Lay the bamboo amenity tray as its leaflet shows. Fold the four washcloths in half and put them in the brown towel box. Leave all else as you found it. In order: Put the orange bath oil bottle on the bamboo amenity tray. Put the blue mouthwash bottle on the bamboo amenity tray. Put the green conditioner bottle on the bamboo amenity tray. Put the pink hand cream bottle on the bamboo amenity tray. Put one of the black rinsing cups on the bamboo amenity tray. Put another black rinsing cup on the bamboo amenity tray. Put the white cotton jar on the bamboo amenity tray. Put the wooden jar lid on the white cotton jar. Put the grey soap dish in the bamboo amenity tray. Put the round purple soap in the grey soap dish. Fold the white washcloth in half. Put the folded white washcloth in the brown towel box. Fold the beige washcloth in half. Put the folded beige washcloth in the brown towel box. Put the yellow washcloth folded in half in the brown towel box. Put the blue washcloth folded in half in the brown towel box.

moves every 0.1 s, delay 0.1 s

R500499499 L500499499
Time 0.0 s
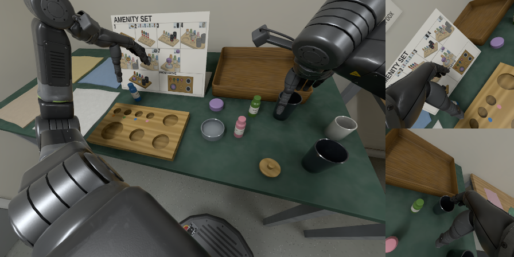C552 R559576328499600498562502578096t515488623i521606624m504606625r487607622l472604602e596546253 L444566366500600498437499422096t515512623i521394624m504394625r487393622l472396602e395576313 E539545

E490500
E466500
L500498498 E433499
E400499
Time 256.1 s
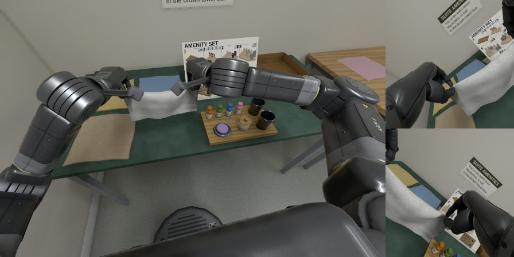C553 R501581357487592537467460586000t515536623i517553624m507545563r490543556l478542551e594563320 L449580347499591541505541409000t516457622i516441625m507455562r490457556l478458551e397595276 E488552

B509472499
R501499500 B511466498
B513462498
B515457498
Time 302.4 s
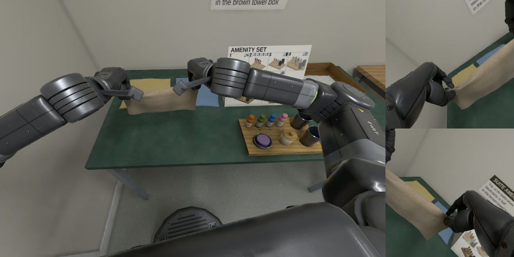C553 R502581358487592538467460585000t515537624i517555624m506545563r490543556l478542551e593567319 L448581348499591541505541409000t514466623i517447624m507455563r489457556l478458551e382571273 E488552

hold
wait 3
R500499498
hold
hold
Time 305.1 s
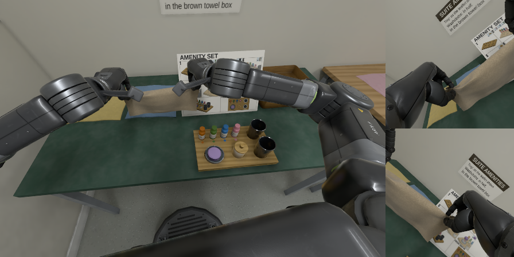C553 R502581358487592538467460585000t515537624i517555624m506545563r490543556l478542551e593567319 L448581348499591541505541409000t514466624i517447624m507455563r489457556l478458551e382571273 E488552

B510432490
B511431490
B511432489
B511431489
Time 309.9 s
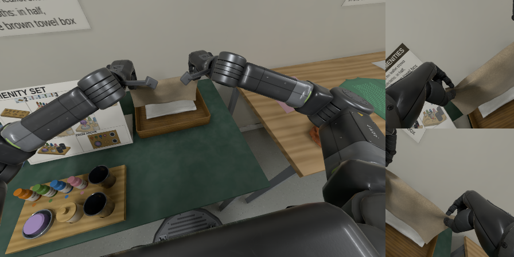C553 R502583377482589543464453581000t515537624i517555624m506545563r490543556l478542551e594570317 L448584367493588548513548413000t514465623i517447624m507455563r489457556l478458551e390575281 E488552

R497506527503499502500e494502503 L497507524503497500500
R496505527503499502500 L495507524503498501500
R495504527503499501500 L495507525503498501500
R494506526503499501500 L495506524503498500500
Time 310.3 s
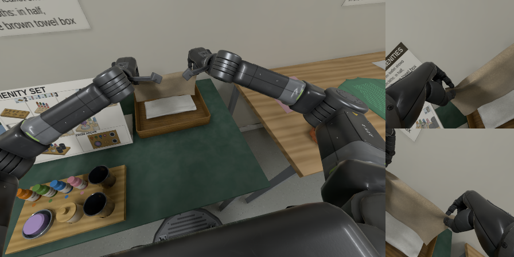C553 R501586389479586546464450578000t515537624i518555624m506545563r490543556l478542551e592570318 L447587377491586551516552416000t514465623i517447625m507455563r489457556l478458551e394576284 E488552

R494506526503500501500 L496505523503499500500
R494506526503500502500 L494505524503500500500
R494505525 L493506525503500501500e508499506
R493506526502500501500i501487495 L492507526503500501500e509499507
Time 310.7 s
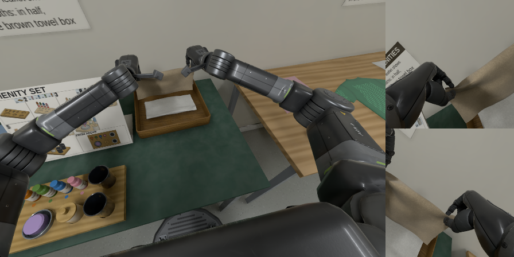C553 R499589400478584549464447576000t515537624i518555624m506545563r490543556l478542551e587573320 L445590388490584554517555418000t514465623i517447625m507455563r489457556l478458551e398578287 E488552

R491505526503500501500 L493506526503500500500e510499508
R491507525503500501500 L493506525503500500500
R492506524503500501500t502515495 L493505523
R493508524 L493506522502500501500t503486496
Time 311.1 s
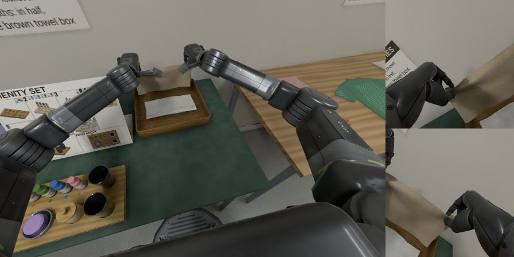C553 R495592411476583551464444575000t514537624i516555625m506545563r490543556l478542551e579574322 L442593399489582556517557420000t514465623i517446625m507455563r489457556l478458551e402577289 E488552

R493509524502500501500 L493507522503500500500
R493511524502500501500e476500505 L492509522
R492512524502500501500e474499505 L492512521502500500500
R493514522e473501504 L494513519t503486495i502514494
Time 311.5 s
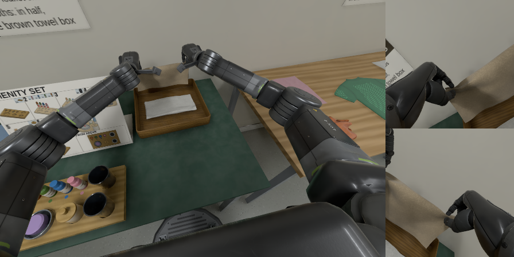C553 R492596422475581553465442573000t514538624i516555625m506545563r490543556l478542551e571574324 L439596409489580558517559421000t514464624i517446625m507455563r489457556l478458551e407578292 E488552

R494517518e474504502 L496516517
R496518513501501500500e477505501 L498516513
R497518510e479505500 L498517510
R498517507e482505499 L497516506
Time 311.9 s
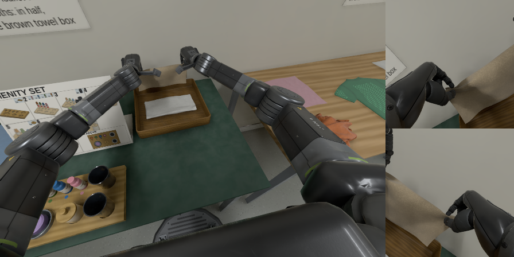C553 R490603430475581554465441573000t514538624i516555625m506545563r490543556l478542551e561575326 L437603416489580559516560422000t514464624i518446625m507455563r489457556l478458551e413578295 E488552

R498515505e484503498 L498515503
R499513502 L499512501
R499510501 L500510501
R499506500
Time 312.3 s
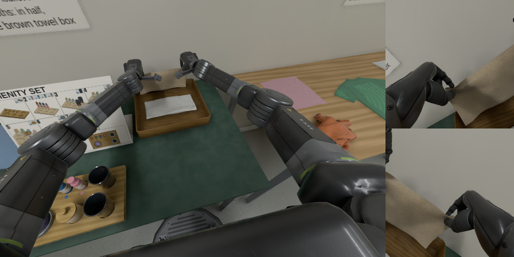C553 R489610433475581554465441573000t514538624i516555625m506545563r490543556l478542551e555577325 L436609418489580559516560422000t514464624i518446625m507455563r489457556l478458551e417581296 E488552

R500501499 L500501499
hold
hold
R500498498
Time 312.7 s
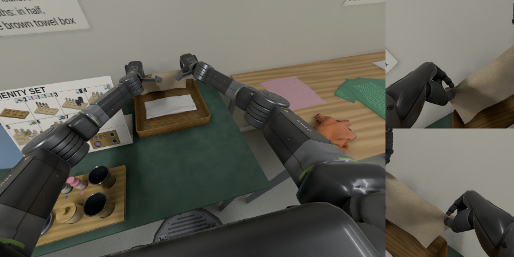C553 R489612433475580554465441573000t514538624i516555625m506545563r490543556l478542551e554578325 L436611419489580559516560422000t514464624i518446625m507455563r489457556l478458551e418581296 E488552

hold
hold
R499497498 L499498499
hold
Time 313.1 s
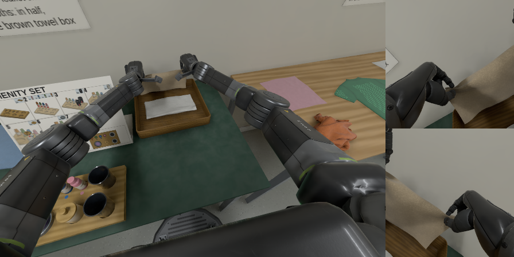C553 R489612433475580554465441573000t514538624i516555625m506545563r490543556l478542551e554578325 L436611419489580559516560422000t514464624i518446625m507455563r489457556l478458551e418581296 E488552

hold
hold
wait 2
R502502496 L501501496
R503505492 L501504493
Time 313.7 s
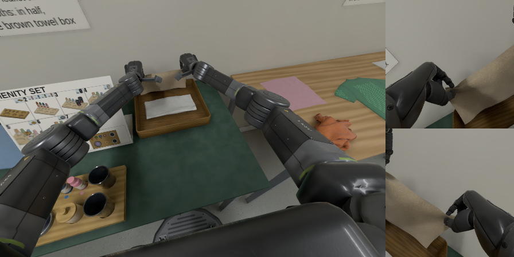C553 R489611433475580554465441573000t514538624i516556625m506545563r490543556l478542551e554577325 L436611419489580559516560422000t514464624i518446625m507455563r489457556l478458551e418581296 E488552

R505508489499500500500 L502508489499500500500
R505509487498500500500 L503509487498500500500
R505510485498500499500 L504511485497500499500
R505511483497500498500 L504512483497500499500
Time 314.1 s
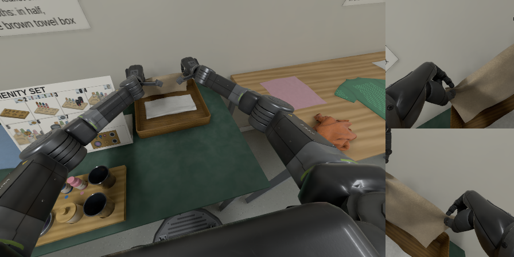C553 R490615429476581553465442574000t514538624i516555625m506545563r490543556l478542551e558581324 L437615415489581558517559421000t514464624i518446625m507455563r489457556l478458551e416584294 E488552

R505510482497500498500 L504511482497500499500
R505510482496499499500 L505511482496500499500e492504494
R505511483496499499500 L504509483496500499500e492502495
R506512483497500498500 L505510484496500500500e494503495
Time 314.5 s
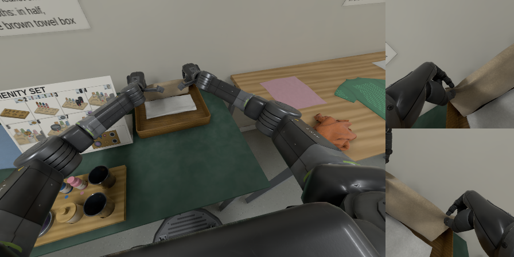C553 R493621421477585548464447576000t514538624i516555625m506545563r490543556l478542551e566585322 L439620407490584553518554418000t514465624i518446625m507455563r489457556l478458551e411587290 E488552

R505512482497500498500 L505512483496500500500e495506494
R505510483497500499500 L505511483497500499500e495506494
R504511483497500499500 L504511483497500499500
R504511484497500499500 L504512484497500499500
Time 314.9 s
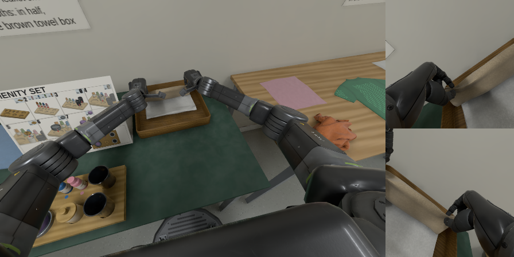C553 R494625415479587545463450578000t514537624i516555625m506545563r490543556l478542551e569587320 L441625401491586550518551416000t514465624i518446625m507455563r489457556l478458551e409589288 E488552

R504512484497500498500 L504512484497500500500
R505511485497500498500 L505512484497500499500
R505511484497500499500 L505512484497500499500
R504511483497500499500 L504512483497500499500
